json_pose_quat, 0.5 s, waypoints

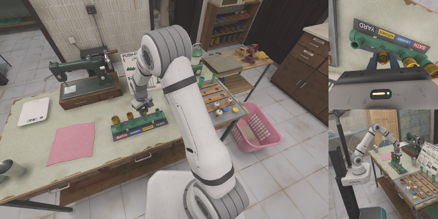R 516 279 126, 0 0 -100, -71 70 0, 31. Camera -1 151 805, 62 1 -78, 1 -100 0
{"arm": {"position": [0.516, 0.279, 0.126], "rotation": [0.002, 0.387, -0.922, -0.001], "gripper": 0.031}}

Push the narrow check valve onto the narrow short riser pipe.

{"arm": {"position": [0.516, 0.280, 0.126], "gripper": 0.047}}
